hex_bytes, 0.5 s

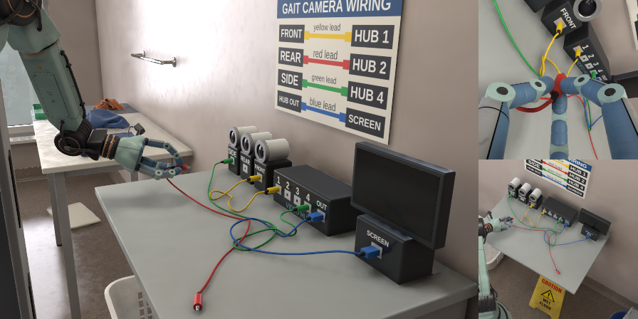R -154 338 1051, 93 34 11, 27 -47 -84, 8, tips 0 -13 145, 10 6 144, -9 7 145. Base. Camera 427, 0 29 96, 100 0 0

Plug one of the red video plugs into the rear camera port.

A265A0B8EA439456F0ED88008008007FD7F47F1800800800800800800
